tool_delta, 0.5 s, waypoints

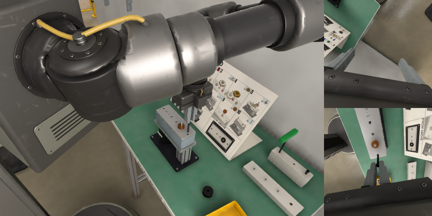R 86 492 487, 0 100 0, 84 0 54, 8. L -178 298 928, 0 100 0, -83 0 55, 110. Base. Camera 1554, 0 68 73, 100 0 0

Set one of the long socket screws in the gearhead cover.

R500500505500500499492 L500500500 B500500500
